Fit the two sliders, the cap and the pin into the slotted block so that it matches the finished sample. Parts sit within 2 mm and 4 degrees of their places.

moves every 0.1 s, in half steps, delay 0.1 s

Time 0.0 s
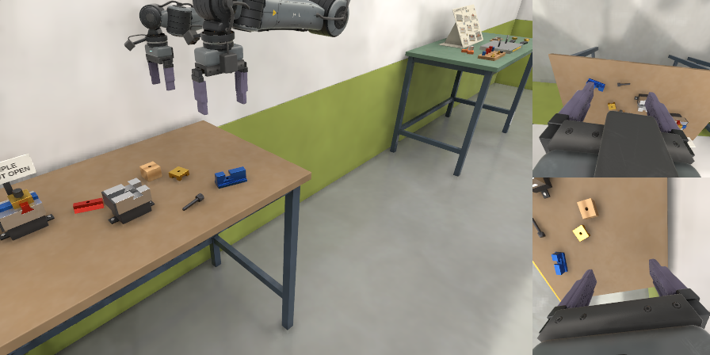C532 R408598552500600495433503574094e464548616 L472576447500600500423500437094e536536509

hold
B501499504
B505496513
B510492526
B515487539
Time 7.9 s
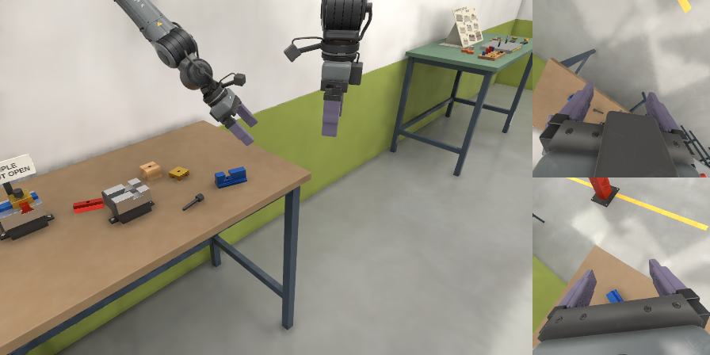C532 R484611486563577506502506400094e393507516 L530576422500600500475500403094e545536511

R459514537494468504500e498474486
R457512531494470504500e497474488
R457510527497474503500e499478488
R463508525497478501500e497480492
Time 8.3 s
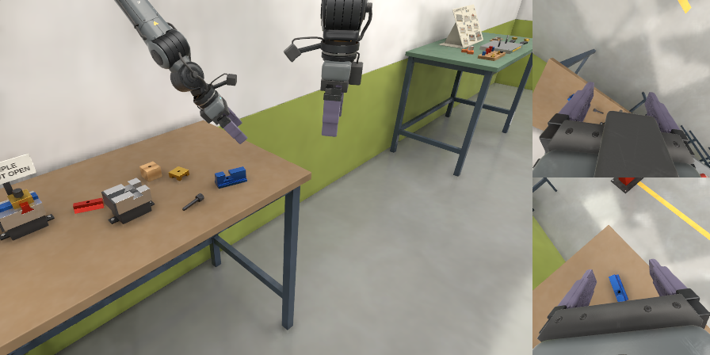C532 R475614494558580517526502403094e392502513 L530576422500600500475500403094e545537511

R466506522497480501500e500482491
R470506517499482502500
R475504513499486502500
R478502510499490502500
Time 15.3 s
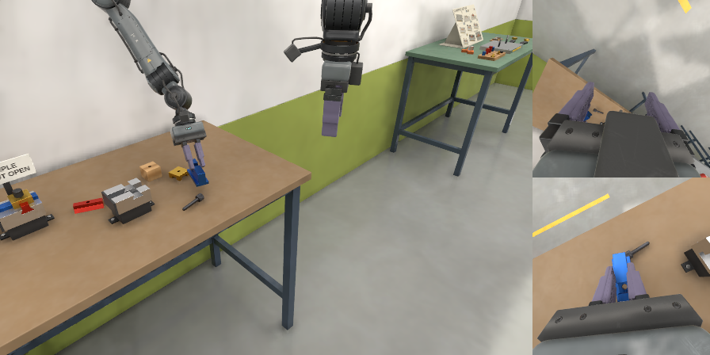C532 R442640487523581446408500460023e380528550 L530576423500600500475500403094e545537511

R475496491500536500500
R475498491500538500500
R474498490500538500500
R474496490500536500500
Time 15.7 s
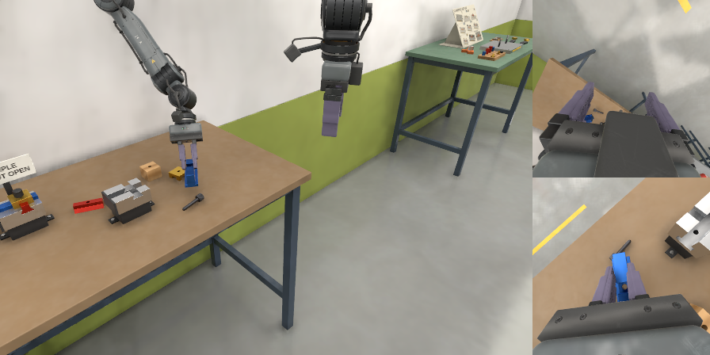C532 R437639485507581442401500488023e382530554 L530576423500600500475500403094e545537511

R475496493500536500500
R477496492499536502500
R476498494499536502500
R475498493500536500500
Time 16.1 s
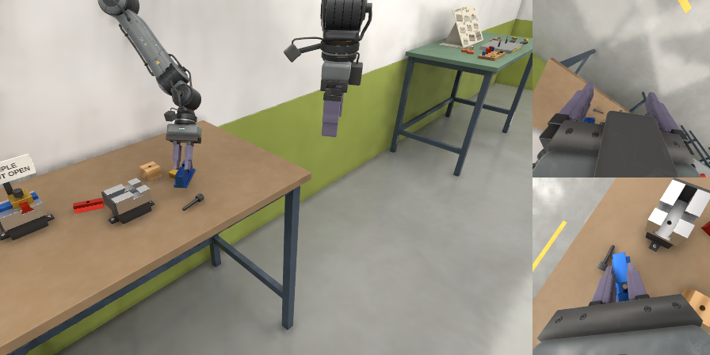C532 R431639483490581442401500516023e385533555 L531576422500600500475500403094e545537511

R475498493500536500500
R475496493500536500500
R474496495500536500500
R476498496500536500500
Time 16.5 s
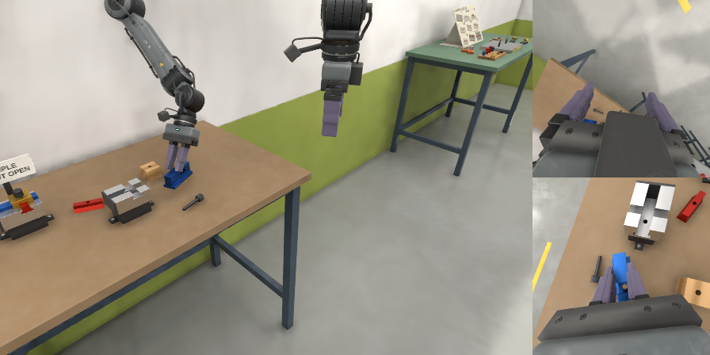C532 R425639482475581447410500543023e388536557 L530576422500600500475500403094e545537511

R476498496500536500500
R475496493500536500500
R473496492500534500500
R473498488499528502500
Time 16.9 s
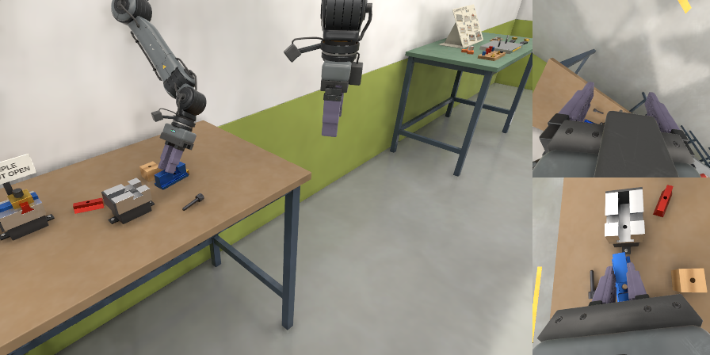C532 R419638480461581456425500566023e393539557 L530576422500600500475500403094e545537511

R476498485499516502500
R480498482500506500500
R484498486
R493498492
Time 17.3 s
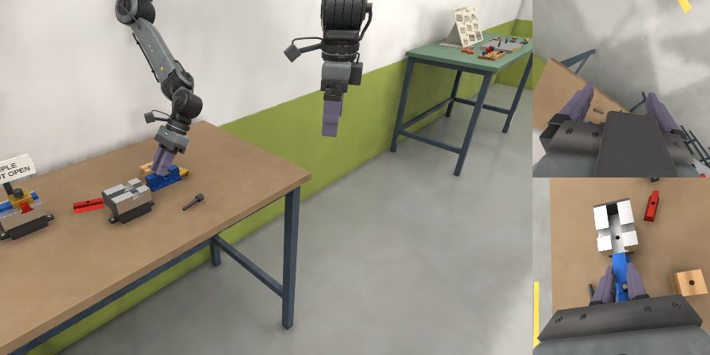C532 R415638477458581459430500572023e394539556 L530576422500600500475500403094e545537511

hold
hold
R497498497
R494498493
R492498490
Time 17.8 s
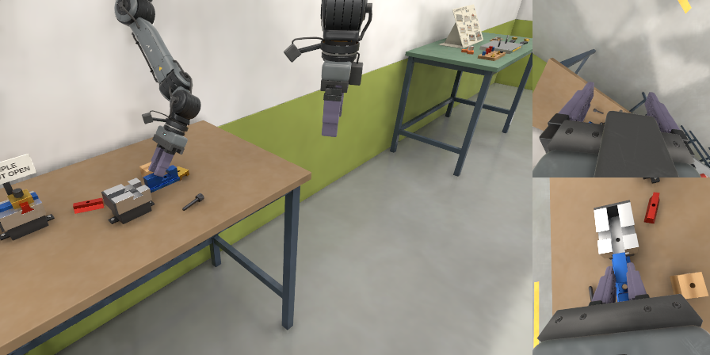C532 R414638476458581459430500572023e394539556 L530576423500600500475500403094e545537511

R492500490
R493500492
R494498493
hold
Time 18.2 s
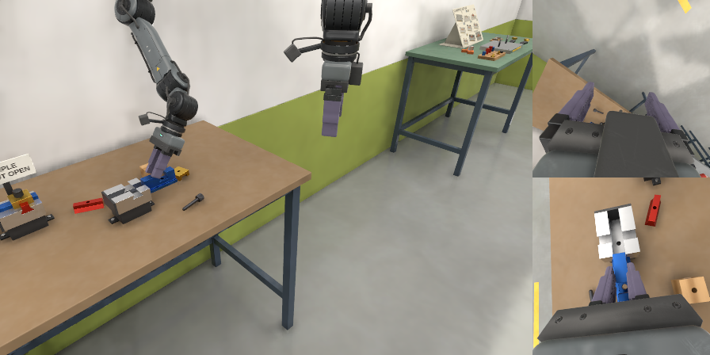C532 R413638474458581460430500572023e394539555 L530576423500600500475500403094e545537511

R497496497
hold
hold
R492496490
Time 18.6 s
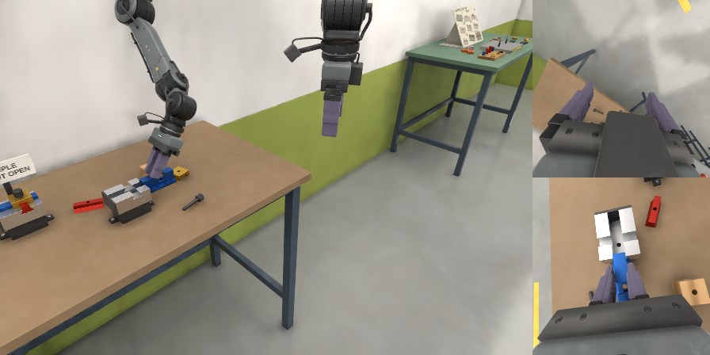C532 R412638474458581460430499572023e394539555 L531576423500600500475500403094e545537511

R482498481
R475498473
R473498472
R471498472
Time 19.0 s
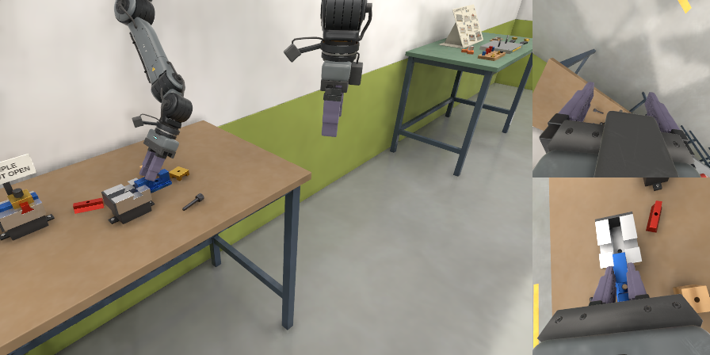C532 R408639470458581460430499572023e395539553 L530576423500600500475500403094e545537511

R471498472
R471498472
R471498472
R471498472
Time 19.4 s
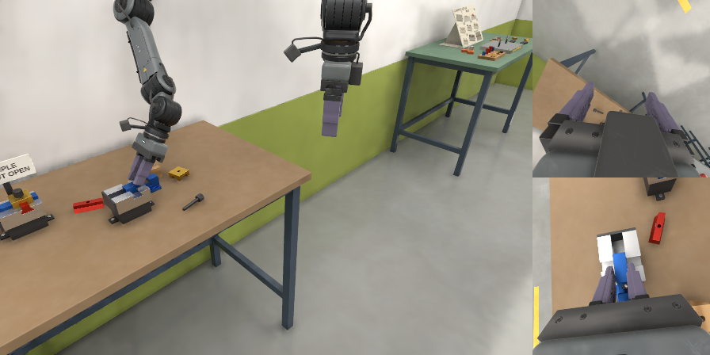C532 R401639464458581459430500572023e395538550 L530576423500600500475500403094e545537511

R473498472
R479498478
R485498485
R489498491
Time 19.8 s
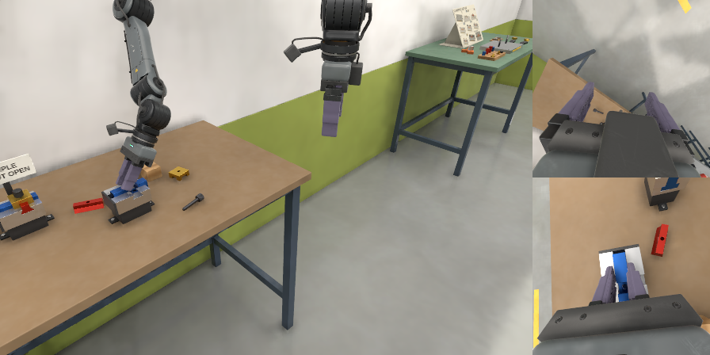C532 R396639458458581459430500572023e396537547 L530576423500600500475500403094e545537511

R493498492
hold
hold
R499498497
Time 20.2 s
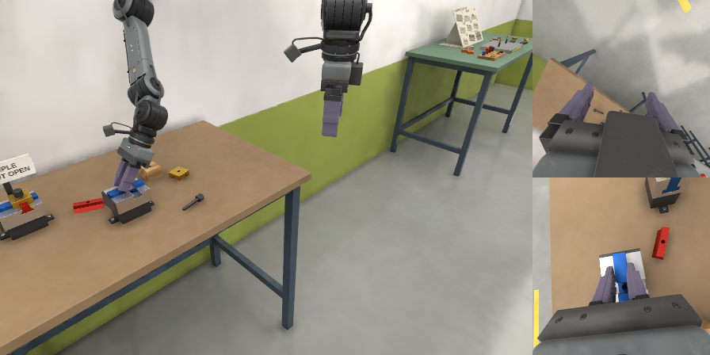C532 R395639458458581459430500572023e396537547 L531576423500600500475500403094e545537511

hold
hold
hold
R500498500
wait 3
R500498500500500500514
R499500497
hold
hold
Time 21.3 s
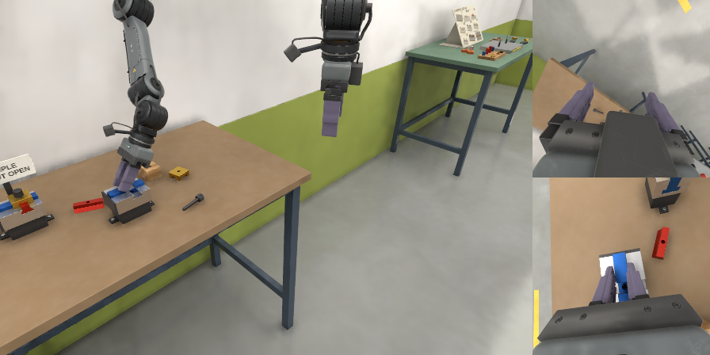C532 R395639457458581459430500572027e397537547 L530576423500600500475500403094e545536511

hold
R499490502
R498474499
R496450498
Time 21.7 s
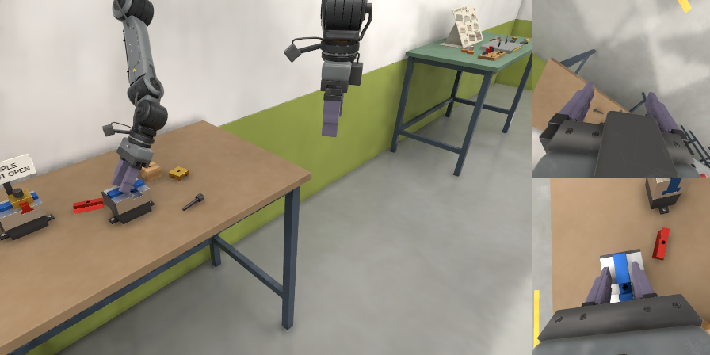C532 R395637457458581459430500572037e394536548 L531576422500600500475500403094e545537511

R498424499
R499408502
R499400502
R500400500
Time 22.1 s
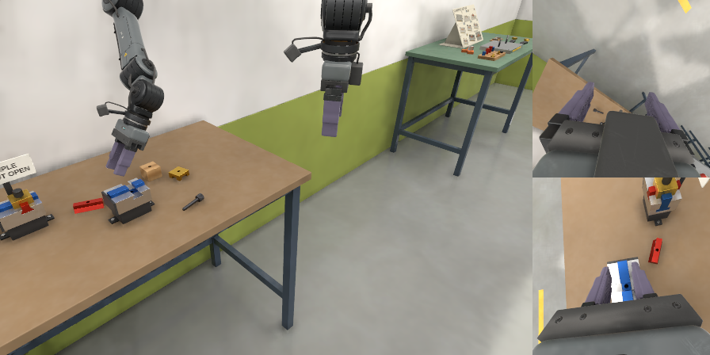C532 R395619457458581459430500572037e384532554 L530576422500600500475500403094e545537511

R500400500
R500400500
R500400500
R502400501
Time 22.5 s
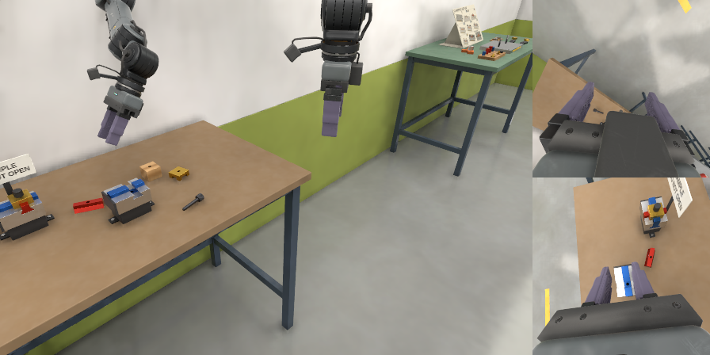C532 R395596457458581459430500571037e380531559 L530576422500600500475500403094e545537511

R502400501
R500402500
R500406500
R500424500
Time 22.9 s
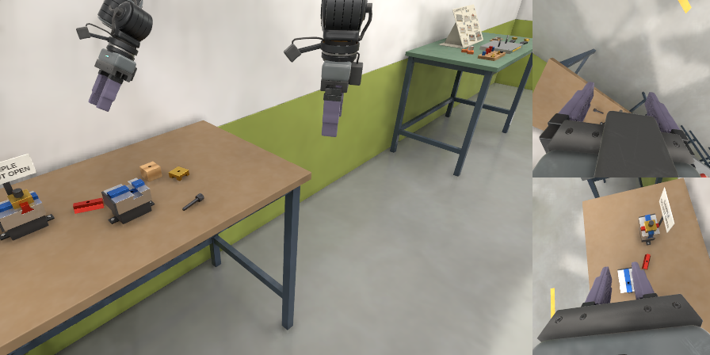C532 R395574457458581459430500571037e390539563 L530576422500600500475500403094e545537511

R499450502
R500474500
R500488500
R503494499
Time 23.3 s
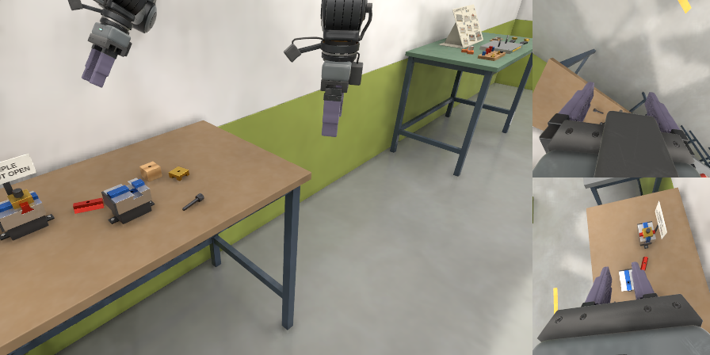C532 R395564458458581459430500572037e396542562 L530576422500600500475500403094e545537511

hold
R500500500
hold
hold
B501502499
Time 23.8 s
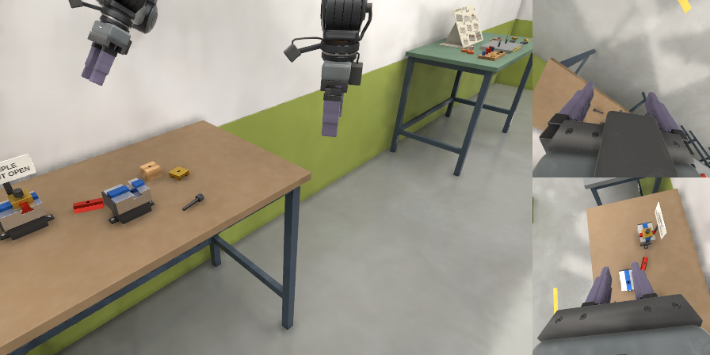C532 R395564458458581459430500572037e396542562 L530576422500600500475500403094e545537511

B505509497
B511518493
B517527490
B521535487
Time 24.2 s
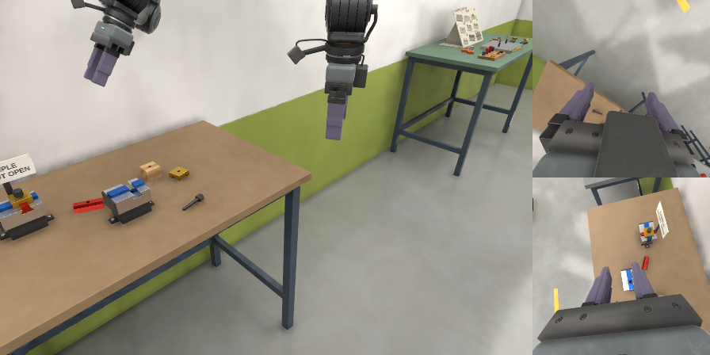C532 R399564454457581460432500573037e402542558 L534576416500600500474500404094e551537504

B525541484
B529547482
B532551481
B533554480
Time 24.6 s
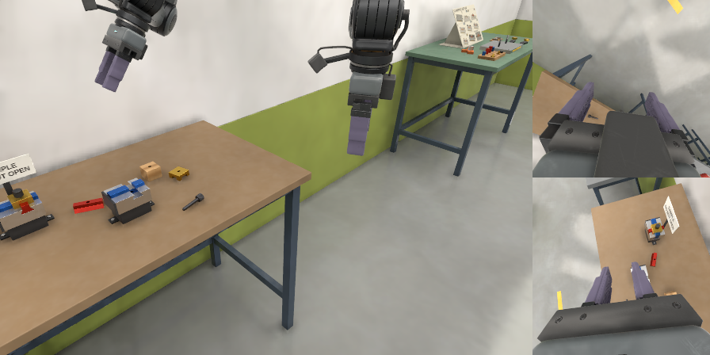C532 R410564443455581462436500576037e419542547 L543576399500600500468500405094e564537485

B534556479
B534556478
B534555479
B532552480
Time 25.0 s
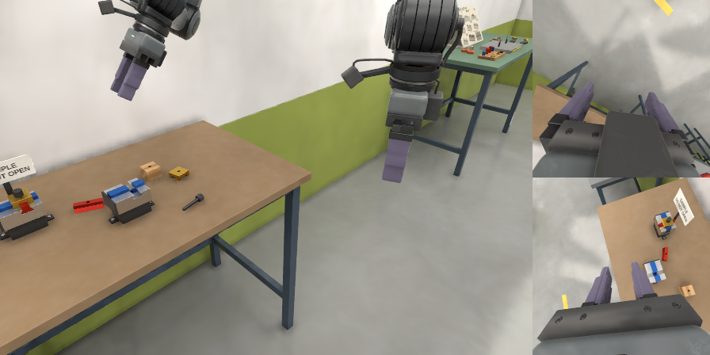C532 R424564430453581465441500581037e439542533 L553576376500600500462500407094e580536461

B530548482
B526543484
B522536486
B517529489
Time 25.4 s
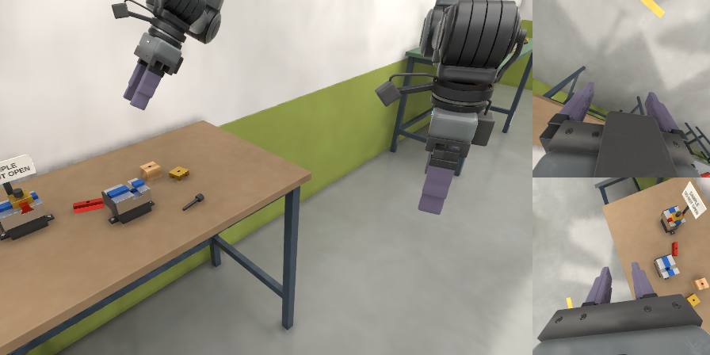C532 R433564418451581468445500584037e453542521 L559576358500600500457500410094e591536442

B512521492
B507512495
hold
hold
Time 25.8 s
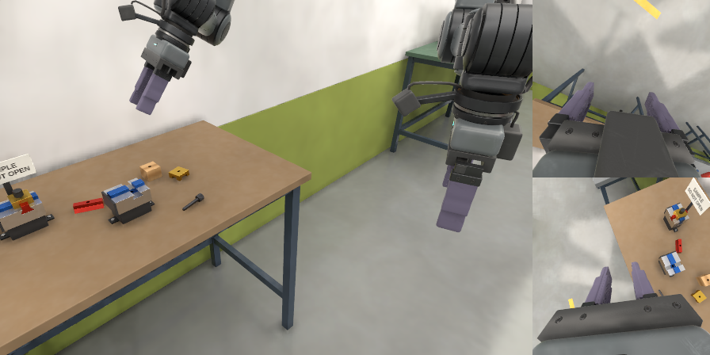C532 R436564415450581469447500585037e458542517 L561576353500600500456500410094e594536436

hold
hold
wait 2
R500502500 L500502500
R500508500e500508500 L500508500e500508500
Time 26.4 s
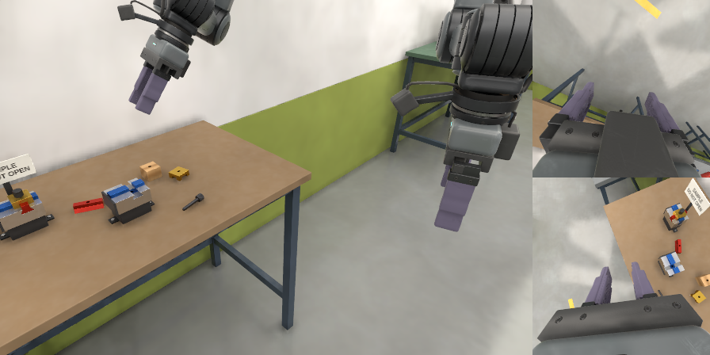C532 R436564415450581469446500584037e458542517 L561576353500600500456500410094e594537436

R500516500e500518500 L500516500e500518500
R500526500e503530499 L500526500e500528500
R500536500e500536500 L500536500e500536500
R500546500e495538502 L500546500e500540500
